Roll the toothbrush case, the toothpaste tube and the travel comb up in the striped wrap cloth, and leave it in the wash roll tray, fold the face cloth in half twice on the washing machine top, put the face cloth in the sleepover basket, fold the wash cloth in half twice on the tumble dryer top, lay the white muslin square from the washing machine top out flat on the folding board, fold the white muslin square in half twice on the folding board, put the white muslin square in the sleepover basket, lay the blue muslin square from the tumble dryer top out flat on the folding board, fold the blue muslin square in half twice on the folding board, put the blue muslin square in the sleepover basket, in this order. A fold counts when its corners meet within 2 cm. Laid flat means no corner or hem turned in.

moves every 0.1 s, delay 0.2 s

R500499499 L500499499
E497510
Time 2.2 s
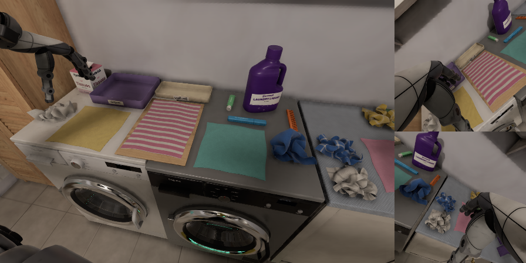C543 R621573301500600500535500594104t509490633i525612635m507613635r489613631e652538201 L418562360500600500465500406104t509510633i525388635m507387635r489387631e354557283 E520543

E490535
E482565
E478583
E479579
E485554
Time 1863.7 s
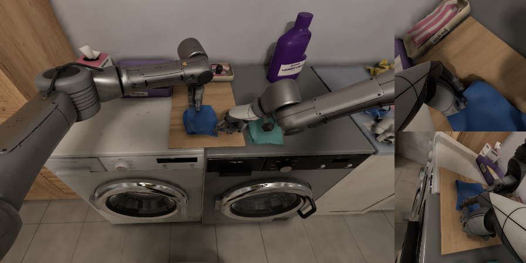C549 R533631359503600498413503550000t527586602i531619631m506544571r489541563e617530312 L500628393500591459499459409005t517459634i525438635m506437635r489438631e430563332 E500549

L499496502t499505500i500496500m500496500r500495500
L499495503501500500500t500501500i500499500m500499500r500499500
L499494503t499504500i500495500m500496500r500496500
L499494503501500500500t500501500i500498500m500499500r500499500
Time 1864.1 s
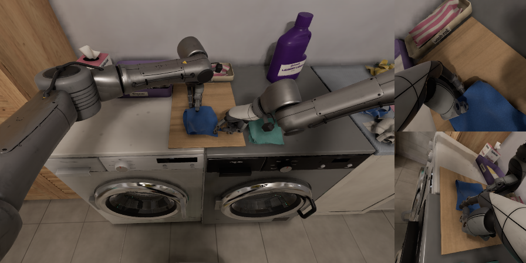C549 R533631359503600498413503550000t527586602i531619631m506544571r489541563e617530312 L500627394501591459500459409015t516465634i525434635m506434635r489433631e431563332 E500549

L499493504501500500500t499504500i500495500m500496500r500496500
L499493504501500500500t499507500i500494500m500493500r500493500
L499495502501500500500t499508500i500492500m500492500r500492500
hold
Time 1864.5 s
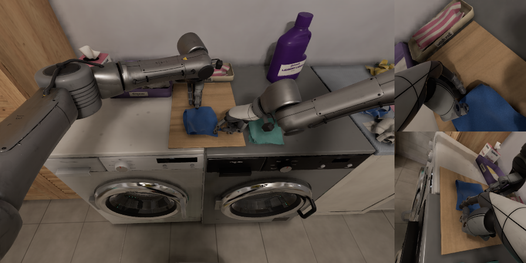C549 R533631359503600498413503550000t527586602i531619631m506544571r489541563e617530312 L500625396500592460500460408022t515468634i525430635m506430635r489430631e431562332 E500549

hold
hold
R501495498 L494487496504505500500t500501500m500499500r500499500
R502489497500500498500 L488476493508511499500t500501500i500499500
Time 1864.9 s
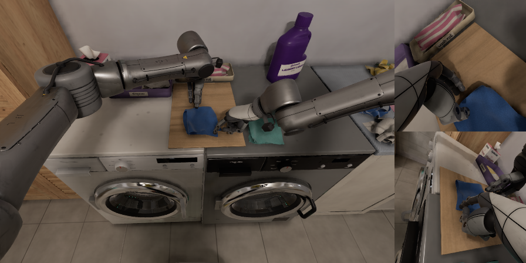C549 R533631359503600498413503550000t527586602i531619631m506544571r489541563e617530312 L500624396500592461500461408035t514475634i525423635m506423635r489423631e432561333 E500549

R502486497 L483474489510513499500m500499500
R503486497499501498500i500501499 L481479486509513499500t500501500r500499500e464491493
R506489499499503499500i500502499 L479487483507513498500e463494491
R510493501500506500500 L476493480506514497500
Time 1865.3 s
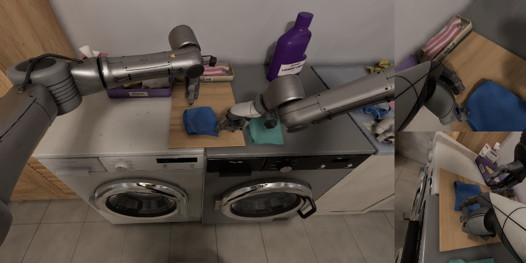C549 R534627358504600498413505550000t527586602i531617632m506544571r489541563e617526311 L495616394496596472486472405037t514476634i525422635m506422635r489422631e421558331 E500549

R513496502500507500500 L474497478506514497500
R513495502500507500500 L473497478506514497500t500501500m500499500
R512494503500506499500 L473497478506514497500
R511495502500506500500 L473497477505514497500
